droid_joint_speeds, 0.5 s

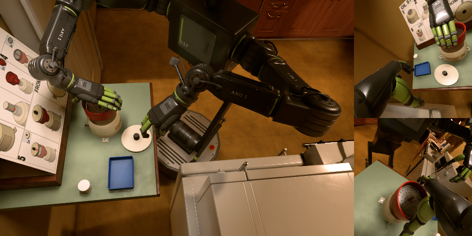R joints 111 21 -124 64 -24 86 74, 495 -112 154, -1 0 -100, -69 72 1, 96, tips 15 -34 109, 21 127 110, 4 127 111, -13 128 107, -29 121 89. L joints 120 52 -103 126 79 -67 61, 434 137 215, 1 0 -100, -95 32 -1, 83, tips 15 3 124, 24 -96 125, 7 -96 125, -10 -40 66, -22 -39 60. Torso joints 472. Base. Camera 716 389 879, -44 -30 -85, -66 74 8

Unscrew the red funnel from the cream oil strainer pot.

[0.00, 0.01, 0.00, 0.01, 0.00, 0.00, 0.00, 0.00, 0.000, 0.000, 0.000, 0.000, 0.000, 0.000, 0.000, 0.000, 0.000, 0.000, 0.000, 0.000, 0.000, 0.000, 0.000, 0.00, -0.01, 0.00, 0.00, -0.01, 0.00, 0.02, 0.13, 0.000, 0.000, 0.000, 0.000, 0.000, 0.000, 0.000, 0.000, 0.000, 0.000, 0.000, 0.000, 0.000, 0.000, 0.000, 0.000, 0.000, 0.000, 0.000]
